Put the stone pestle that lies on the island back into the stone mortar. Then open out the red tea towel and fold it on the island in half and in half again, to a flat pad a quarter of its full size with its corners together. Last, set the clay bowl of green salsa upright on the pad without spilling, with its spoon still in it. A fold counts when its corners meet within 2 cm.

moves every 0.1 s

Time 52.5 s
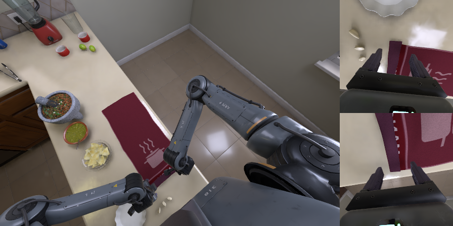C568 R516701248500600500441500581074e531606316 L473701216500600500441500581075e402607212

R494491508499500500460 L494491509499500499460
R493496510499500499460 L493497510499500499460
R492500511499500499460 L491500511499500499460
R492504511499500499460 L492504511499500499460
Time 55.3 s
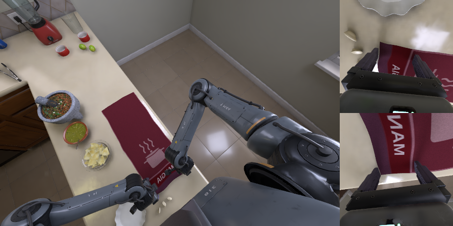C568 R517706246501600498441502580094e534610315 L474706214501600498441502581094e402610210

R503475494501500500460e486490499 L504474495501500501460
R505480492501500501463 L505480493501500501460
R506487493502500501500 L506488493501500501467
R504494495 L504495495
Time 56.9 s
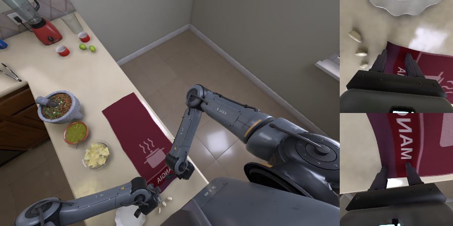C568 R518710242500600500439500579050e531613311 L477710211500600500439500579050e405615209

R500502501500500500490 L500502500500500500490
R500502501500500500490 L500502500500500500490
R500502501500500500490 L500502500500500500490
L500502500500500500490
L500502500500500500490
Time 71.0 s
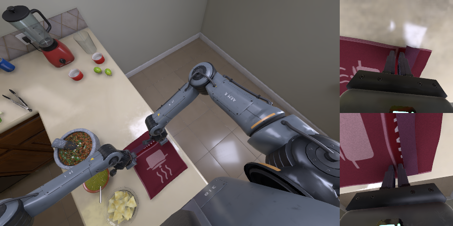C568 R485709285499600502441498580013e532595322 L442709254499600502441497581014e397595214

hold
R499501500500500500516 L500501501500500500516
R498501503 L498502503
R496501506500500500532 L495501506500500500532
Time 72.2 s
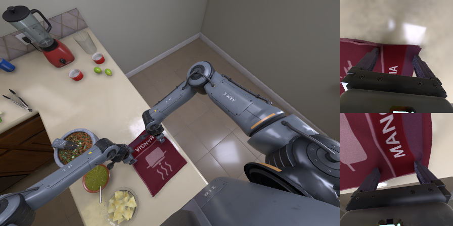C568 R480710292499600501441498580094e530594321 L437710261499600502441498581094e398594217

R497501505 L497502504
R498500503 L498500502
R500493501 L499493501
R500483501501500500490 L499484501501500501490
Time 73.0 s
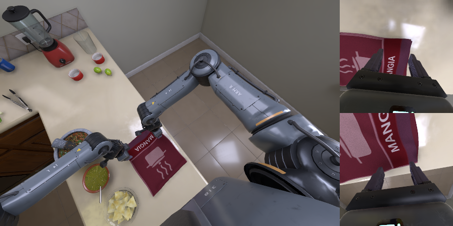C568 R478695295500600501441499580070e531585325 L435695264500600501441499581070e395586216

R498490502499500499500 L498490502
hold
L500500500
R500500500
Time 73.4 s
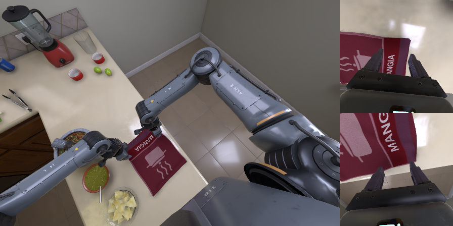C568 R477693295500600500441500580070e531583325 L434693264500600500441500581070e394585216

hold
hold
B500500498
B500501493
B500502486
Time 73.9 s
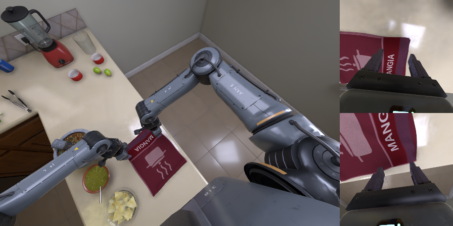C568 R477693295500600500441500580070e531583325 L434693264500600500441500581070e394585216

B500503478
B501504470
B502505463
B502506457
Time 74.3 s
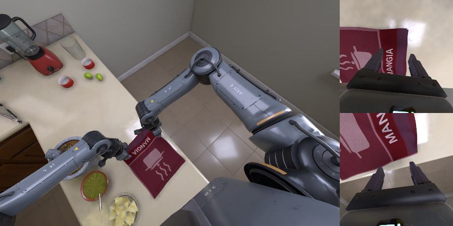C568 R477693295500600500441500580070e531583325 L434693264500600500441500581070e394585216

B502507451
B502508444
B502508439
B503509434
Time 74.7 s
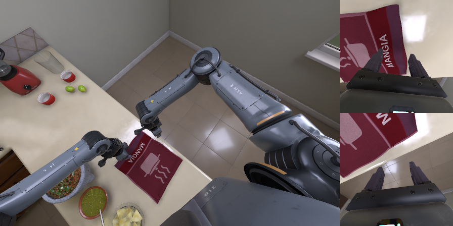C568 R477693295500600500441500580070e531583325 L434693264500600500441500581070e394585216

B503510430
B503510427
B503510424
B503511421
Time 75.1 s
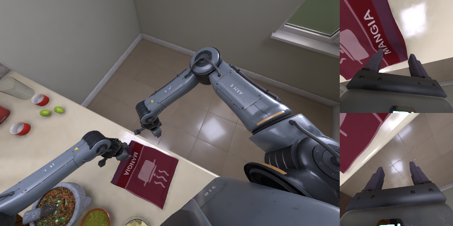C568 R477693295500600500441500580070e531583325 L434693264500600500441500581070e394585216

B504511419
B504511419
B503511419
B503511419
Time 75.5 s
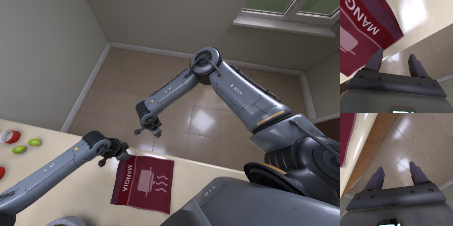C568 R477693295500600500441500580070e531583325 L434693264500600500441500581070e394585216

B504511421
B504511423
B503510426
B503509428
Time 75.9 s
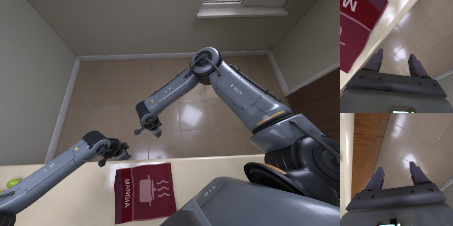C568 R477693295500600500441500580070e531583325 L434693264500600500441500581070e394585216

B503509432
B502509438
B502508443
B502507449
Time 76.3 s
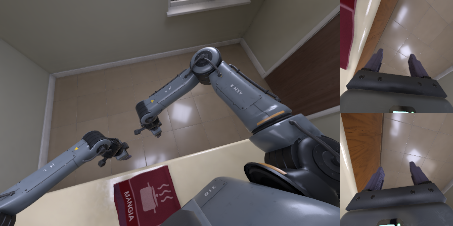C568 R477693295500600500441500580070e531583325 L434693264500600500441500581070e394585216

B502506455
B502505461
B501504468
B501503475
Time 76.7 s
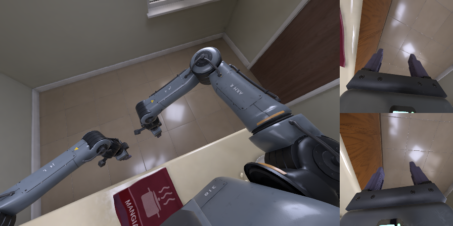C568 R477693295500600500441500580070e531583325 L434693264500600500441500581070e394585216

B500503483
B500502490
hold
hold
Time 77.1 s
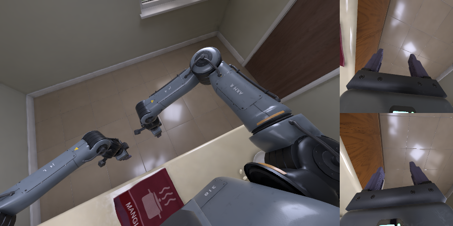C568 R477693295500600500441500580070e531583325 L434693264500600500441500581070e394585216

hold
hold
hold
R502501489500501500500 L501501490500501500500
R503502477500501500497 L502502478500501500497
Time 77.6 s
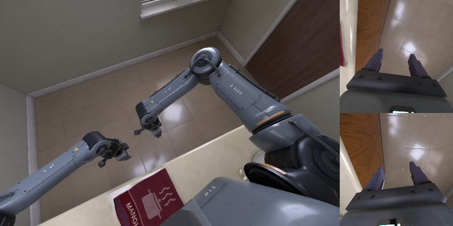C568 R478693294500600500441500581070e531584325 L434693263500600500441500581070e394585215

R505504463500502500500 L503504464500502500500
R507505454500503500500 L503505457500503500500
R507506450500503500500 L504506453500503500500
R507505450500503500500 L505506452500503500500e490500470
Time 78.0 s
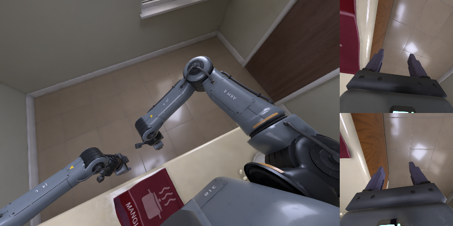C568 R480695275500600500444500583067e525589320 L436695245500600501444499583067e389586203

R508505451500503500500 L504505453500503500500
R508505451500503500496 L504504453499503500496
R508505450500503500500 L505505452499503499500
R507505450500503500500 L504506452500503499500
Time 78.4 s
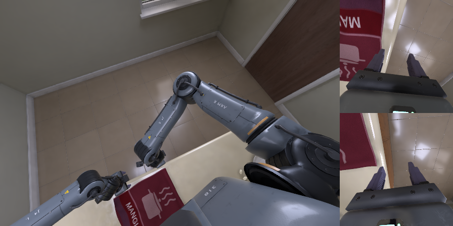C568 R484697253500600500448499586063e516597311 L438697224500600500448500586063e386587188

R507505451500503499500 L504505453500503500500e498507449
R507506452500503500497 L504505454500503500500e503508446
R508507453500503500500 L505507455500502500500e506505446
R508508455500502500500 L505508457500502500497e509502450
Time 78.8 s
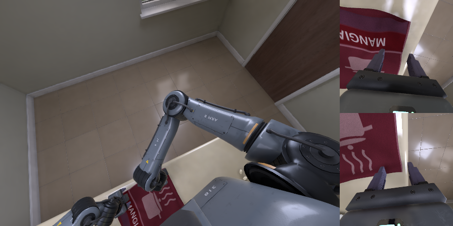C568 R487700231500600500452500588060e507605296 L440700203500600500452500588063e387590165

R509511461 L506511463500502500500
R509514469500501500500 L507515470
R507516480 L507517480e507506481
R505516488 L505516488e506509490
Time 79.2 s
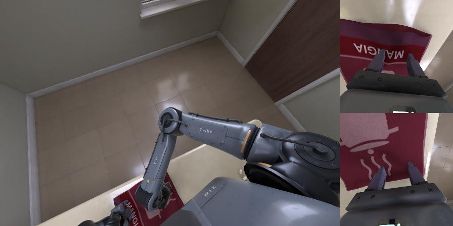C568 R491706217500600500454500589060e504612285 L443706189500600500454500589060e390591152

R502513495 L503512495
R500508499e507509500 L501508500
R499504502e509509504 L499504502
R499502505500501500500e508506505 L498502505500501500500
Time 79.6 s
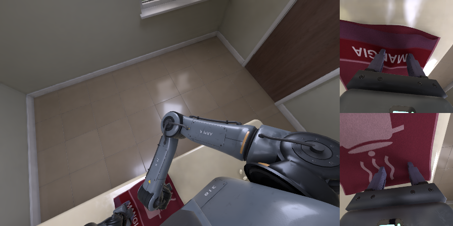C568 R491710215500600500454500589060e506616283 L443710188500600500454500589060e391593152

R497501509e506502507 L496501510
R496501512500502500500e504499509 L494501515500502500500
R496501514 L494501517
R495501515500502500500 L493501517500502500500
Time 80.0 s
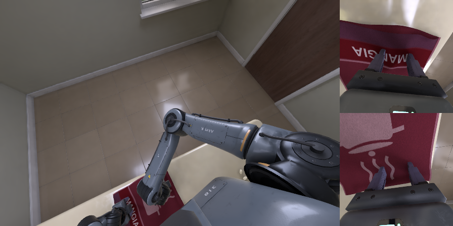C568 R490710220500600500456500590060e508616287 L441710193500600500456500590060e390594156

R495501515500502500500 L493501517500502500500
R495501514500502500500 L493501518500502500500
R496501514500502500500 L494501518500502500500
R496501513500502500500 L494501516500502500500
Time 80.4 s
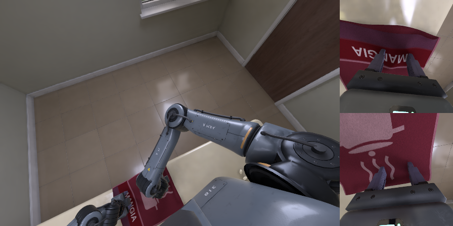C568 R488710225500600500459500591060e510614291 L438710201500600500459500591060e389595161

R497501509 L495501512
R498500506500501500500 L497500508
R498495505 L498495504
R499489504499500500497e495488505 L498489503499500500497
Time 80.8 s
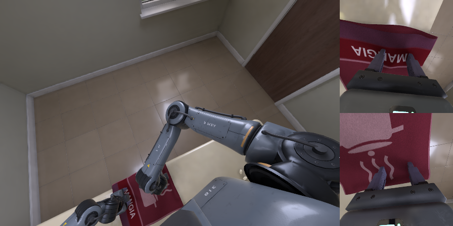C568 R487709228500600500460500592060e511613293 L437709204500600500460500592060e389595163

R498484505496500499500 L495485504496500498500
R498483509493500497495 L492484508493500497495
R498487515490500494500 L487487513489501496500
R497491518487500493495 L483490514486500494497
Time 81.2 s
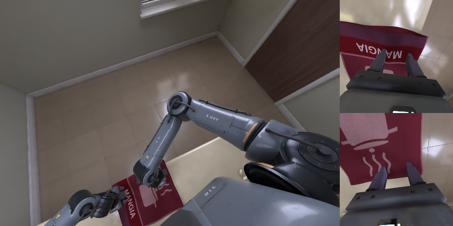C568 R486703232505599490460511591055e513608301 L433703207504599490461511591055e387593169

R496493521485500493500 L481492516484500493500e497496539
R496494521484500494500 L481494516484500493500
R495497520484500494500 L483497516484500494500
R495500519484500493500 L485500515484500494500e507503547
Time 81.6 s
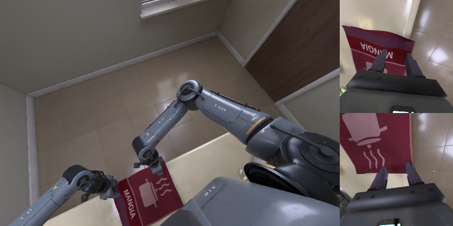C568 R484700241514593467462536585051e522605311 L425700214515593467463536585052e387592186

R495504520484500493500 L485503516484500493500e510501552
R495506520485500493500 L485506516484500493500e516503555
R495507519485500493500 L486508515484500494500e523507557
R495508518485500494500 L486507515485500494500e529510556
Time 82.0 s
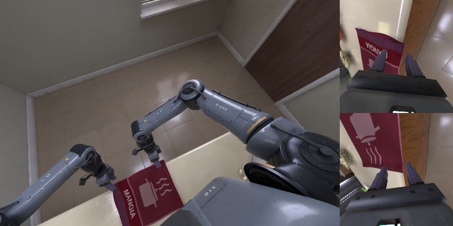C568 R481702250524581446468559574051e523606311 L419703221524580445468560573052e394594210

R496507515488500495500 L488506513488500495500e530512547
R497504511491500496500 L492504510492500497500e526511534
L496502505496500499500
R499500501
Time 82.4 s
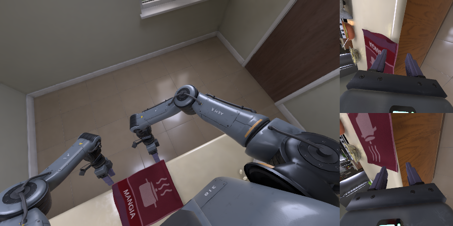C568 R480704255528571435471571565051e518607306 L415704226529571435472571565052e405598225

hold
hold
R501505499 L501505498
R502510498 L502510497e504504503
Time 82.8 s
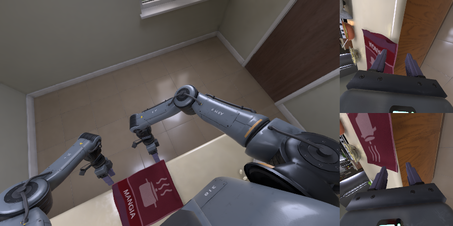C568 R480705255528571435471570565051e518608306 L415705225528571435471571565052e405599225

R504515495 L505515494e506505504
R505517493 L506517493
R505514490 L507514489
R506509488500501500500 L507509487
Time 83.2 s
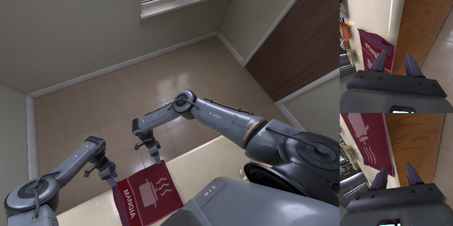C568 R482711253528571435471571565051e518612303 L417711223528571435471571565052e407602225

R506504486 L507505485
R507502484 L507501484
R507499484 L506498484
R506496487 L505496487
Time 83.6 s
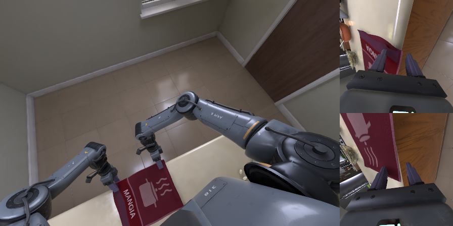C568 R485713245528571435472571565051e521614303 L421712215528571435471571565052e403602219

R503492493 L504492492
R502489496 L503489496
R500490498 L501490497
R500493499 L500493498
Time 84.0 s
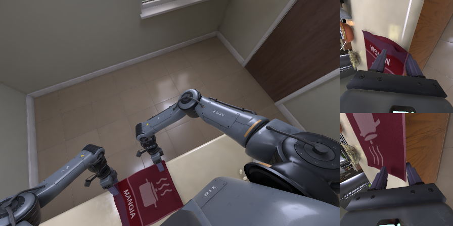C568 R486709243528571435472570565051e523613306 L422709212528571435471570565052e399599216

R500496500
L500499500
hold
R500500499500500500460 L500500500500500500460
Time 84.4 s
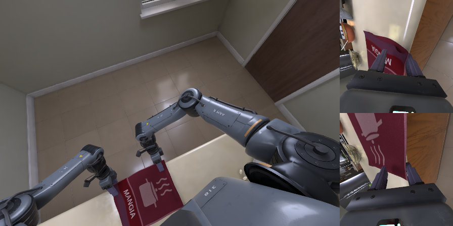C568 R486708243528571435472571565051e523613306 L422708212528571435471571565052e398598215

R500500499500500500460 L500500500500500500460
R500500500500500500460 L500500500500500500460
hold
R500500500500500500460 L501499499499500499460
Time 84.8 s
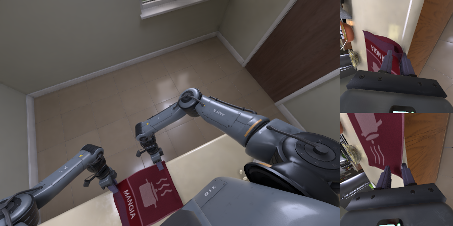C568 R486708243528571435472570565024e523613306 L422708213528571436471570565018e399598215

R501500498500500500469
hold
hold
hold
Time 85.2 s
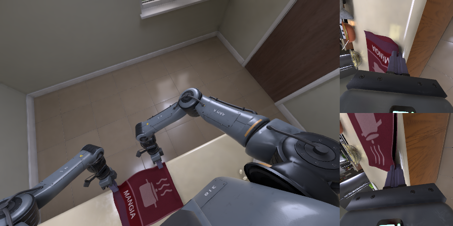C568 R486708243528571435472570565003e523613306 L422707212529570435472571564003e399598216

hold
L500500500501500501500
R500498500502499501500 L500498499503500501500
R501494498504499502500 L500494498505500502500
R502489496508500503500 L500490497508500504500
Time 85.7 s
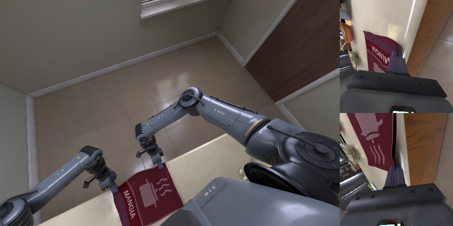C568 R486706242527573438470568567003e524612307 L422706212527573438471568567003e396596212

R503486496512500505500 L501486496511500505500
R502485495514500506500 L502485494513500506500
R503486495514500506500 L502485494515500506500e482476462
R503487495514500506500 L502487494515500506500e486480462
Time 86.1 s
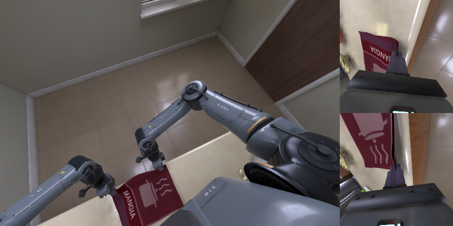C568 R488700240520586454465551579003e526608312 L423700209520586454466550579003e387586197

R503489494515500506500 L502489494515500506500e490489457
R503490494515500506500 L502491494515500506500e493494453
R503491494515500506500 L502491493515500506500e496494454
R503491495514500506500 L502491494514500506500
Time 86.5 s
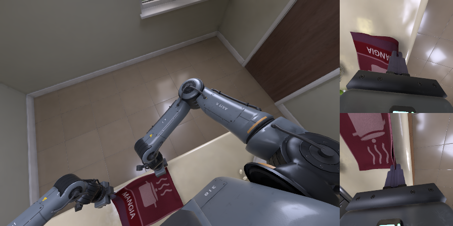C568 R489695238511596474462528588003e522604311 L424695207511596475462528588003e384582178

R502492495513500506500 L502492495513500506500
R502494497510500504500 L501494497510500504500
R502496498507499503500e485491492 L501496498506500503500
R501498500e490491496 L500498500e501502488
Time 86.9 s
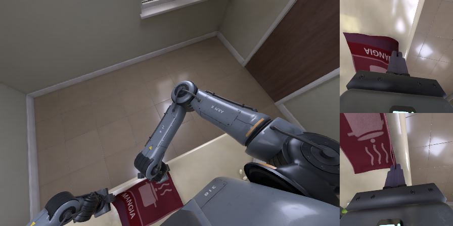C568 R490693236505599488461513591003e515602307 L425692205505599489460512591003e385580165

R500499500501500500500 L500499500e500502493
L500500499500500500500e500500498
hold
hold
hold
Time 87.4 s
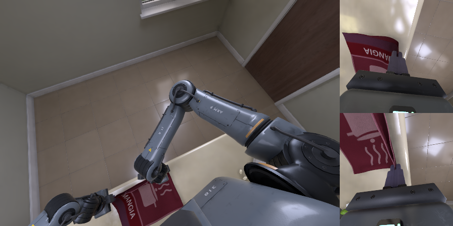C568 R490692236504599490460511591003e514601307 L425692205504599490460511591003e385580164

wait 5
B498500500
B488502500
B473504500
B459505500
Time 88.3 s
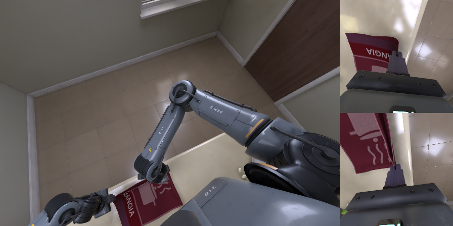C568 R489692236504599490460511591003e514601307 L424692205504599490460511591003e385580164

B449507500
B445507500
L500500499 B447507499
B455506499
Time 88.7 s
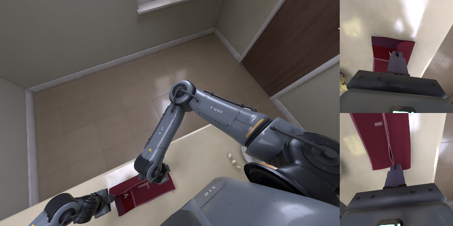C568 R490692236504599490460511591003e514601307 L425692205504599490460511591003e385580164

B467505500
B481503500
hold
hold
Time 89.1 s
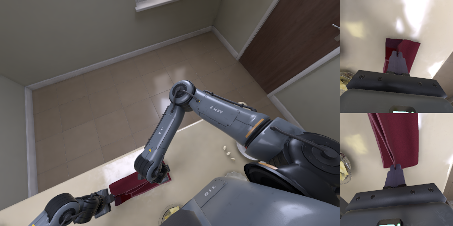C568 R490692236504599490460511591003e514601307 L425692205504599490460511591003e385580164

hold
hold
hold
hold
